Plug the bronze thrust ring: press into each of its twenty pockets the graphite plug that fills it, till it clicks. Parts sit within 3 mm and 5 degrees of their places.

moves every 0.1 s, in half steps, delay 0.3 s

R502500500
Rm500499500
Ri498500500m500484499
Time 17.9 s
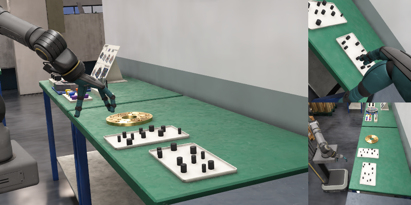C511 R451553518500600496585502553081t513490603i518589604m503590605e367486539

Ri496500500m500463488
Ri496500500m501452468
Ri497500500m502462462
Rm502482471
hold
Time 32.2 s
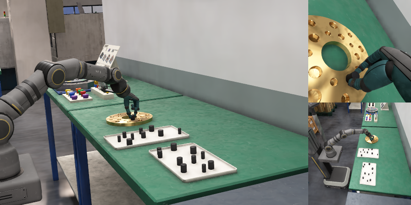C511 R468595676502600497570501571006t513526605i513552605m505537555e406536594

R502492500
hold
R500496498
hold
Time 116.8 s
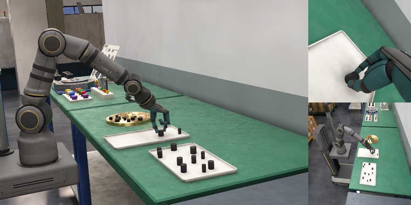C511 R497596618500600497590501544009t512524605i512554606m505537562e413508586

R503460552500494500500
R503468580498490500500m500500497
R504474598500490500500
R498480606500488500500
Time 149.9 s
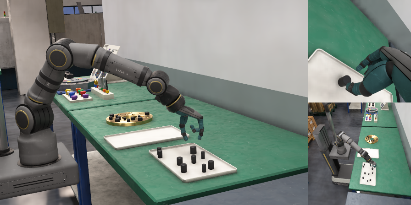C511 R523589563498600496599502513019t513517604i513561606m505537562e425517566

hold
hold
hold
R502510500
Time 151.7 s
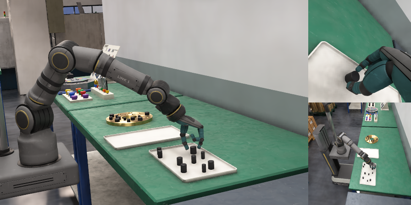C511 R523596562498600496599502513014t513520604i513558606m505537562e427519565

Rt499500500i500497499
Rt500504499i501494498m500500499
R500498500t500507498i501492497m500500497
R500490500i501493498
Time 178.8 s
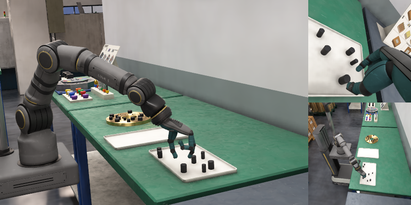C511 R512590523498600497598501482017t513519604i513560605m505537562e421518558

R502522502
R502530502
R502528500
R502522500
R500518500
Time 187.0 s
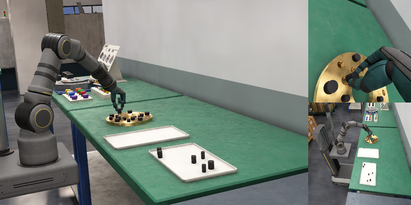C511 R452591697501600497572502570006t513526605i513552606m505537555e410513610

hold
hold
R504500500
R506502500
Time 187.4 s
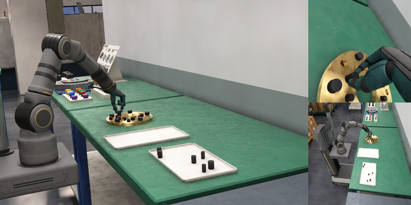C511 R451593697501600497572502570006t513526605i513552606m505537555e410513611

R506506500
R504506500
R502506500
R502508500
hold
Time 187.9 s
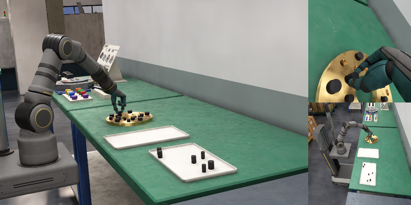C511 R452594698501600497572502570006t513526605i513552605m505537555e411513611

hold
hold
R504500500
R504494500
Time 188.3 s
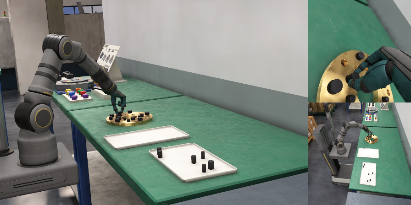C511 R452595698501600497572501570006t513525605i513551605m505537555e411514612

R504490500
R502488498
hold
hold
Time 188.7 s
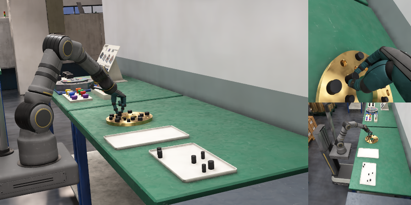C511 R452594698501600497572502570006t513525605i513551605m505537555e411514612

hold
R500500498
R500502498
R500502498
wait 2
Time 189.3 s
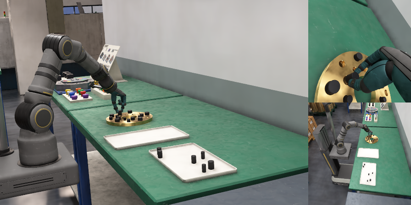C511 R452593698501600497572502570006t513525605i513551605m505537555e411513611

hold
R500504500
R500508500
R502510498
R502508498
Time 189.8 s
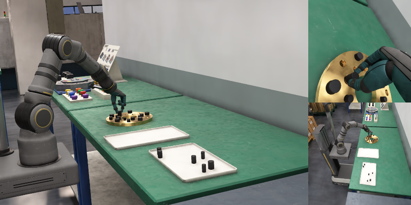C511 R452593698501600497572502570006t513525605i513551605m505537555e411513611

hold
hold
hold
R502506498t501510498
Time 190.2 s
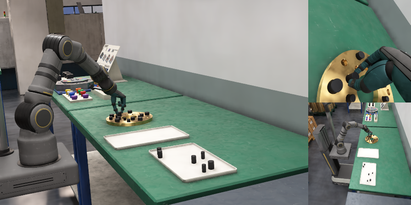C511 R452595698501600497572502570006t512525605i513551605m505537555e411514612

R500512498t501511497i501492497m500501499
R500512498m500501498
R502508496t501510497
R502508496
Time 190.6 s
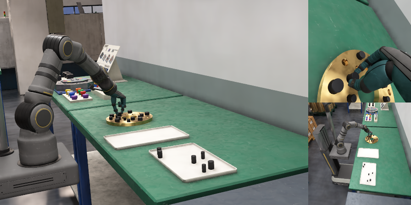C511 R452596698501600497572502570006t513526605i513551605m505537555e411514612

hold
R502500498
R502494498
R502494498
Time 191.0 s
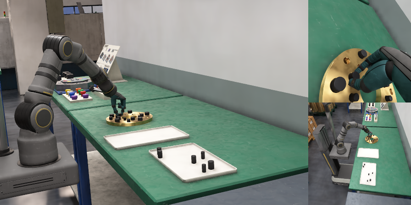C511 R451597697501600497572501570006t513527604i513552605m505538553e411514612

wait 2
R502492500t500505499i500495499
R504486498t500501500i500499500
R508474496t500499500i500501500
R513464489500502500500t500499500i500502500
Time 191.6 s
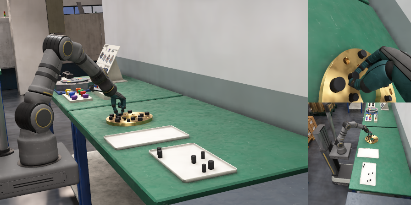C511 R451597697501600497572502570006t513527604i513552605m505538553e411514612

R533466478500506500500t500496500i500504500m500500501
R552472463500508500500t500493500i500506500m500498503
R571480444500512500500i500505500m500499503
R582484429500514500500i500504500m500499506
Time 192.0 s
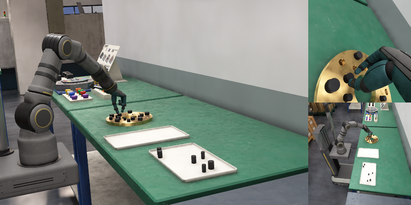C511 R453593697501600497572501570007t513526605i513553605m505538553e411513611

R592488419500514500500m500500505
R595488414500514500500m500500505
R593490413500514500500m500500503
R589492411498516500500
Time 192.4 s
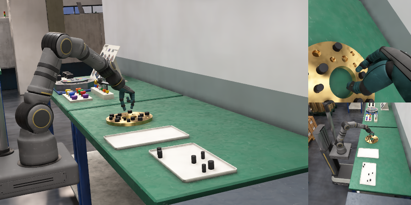C511 R464588688501600497577501564016t513519605i513559605m505536556e412511606

R585494405498516500500m500500501
R582494401500516500500e520500465
R580494397500516500500
R578494395500516500500
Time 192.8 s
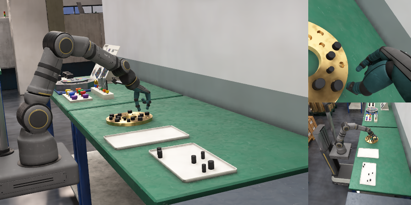C511 R482587671500600497582502557017t513519605i513560605m505536561e415511600

R574494396500514500500
R570494394500514500500
R564496388500516500500
R560498384500516500500
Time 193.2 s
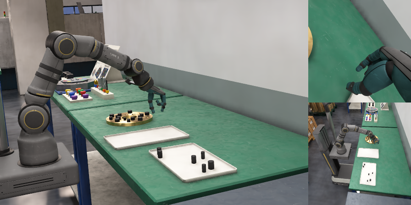C511 R497585653500600496588502548017t513519605i513560605m505536562e418511594

R557498383500516500500
R553498383500514500500
R549498383500514500500
R543498381498516500500
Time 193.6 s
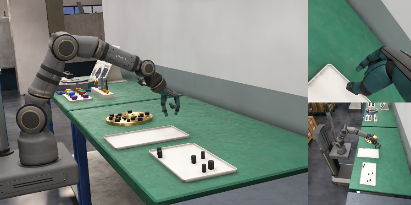C511 R510585632499600497592502539017t513519605i513560605m505536562e421512588

R539498382498516500500
R537496382500516498500
R533498384500516500500
R529498384500516500500
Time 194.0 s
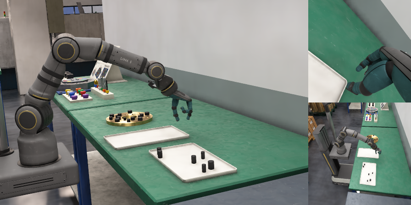C511 R519585609499600497595502530017t513519605i513560605m505536562e424513581

R525500382500516500500
R523500376500514500500
R519500373500514500500
R517500369498516500500
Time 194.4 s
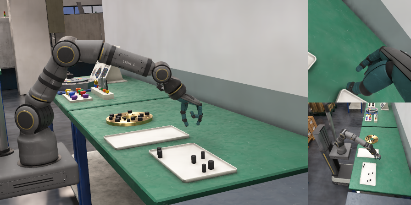C511 R526584587498600497598502519017t513519605i513560605m505536562e427516575

R515502369498516498500
R513504373500516498500
R509506381500514500500
R506506393500514500500
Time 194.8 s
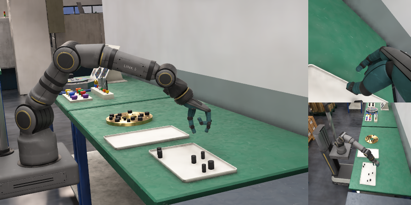C511 R530584563498600497599502510017t513519605i513560605m505536562e430520567

R505508410500512500500
R504508424498510498500
R503508442498506500500
R504508458500506500500
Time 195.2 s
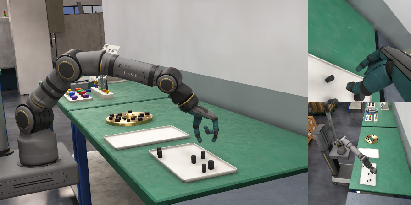C511 R532585540498600497600502500017t513519605i513560605m505536562e433526559

R503512478
R502514492
R500514500
R502510502
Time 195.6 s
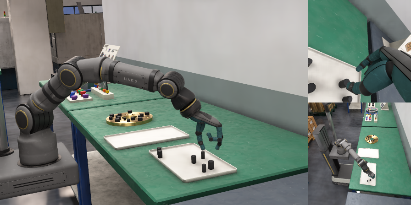C511 R532587528497600497600502495017t513519605i513560605m505536562e436532555

R502506502
R500504502
hold
hold
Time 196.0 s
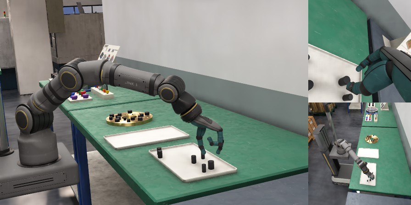C511 R533589527498600497600502494017t513519605i513560605m505536562e436533554

R500498500
hold
hold
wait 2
R500500502
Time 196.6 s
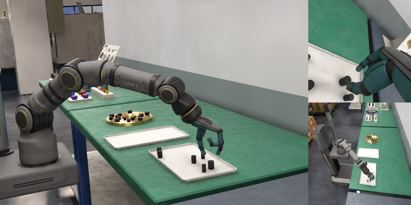C511 R533590527498600497600502494017t513519605i513560605m505536562e436533554

hold
hold
R500500502
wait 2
R500510500
R498520498
R498528496498500500500
R498528496
R500524498
R500518500
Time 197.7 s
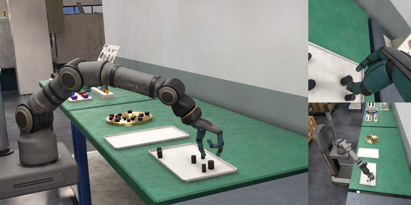C511 R532592527498600497600502494017t513519605i513560605m505536562e436533554

hold
hold
hold
Rt500503500i500498500
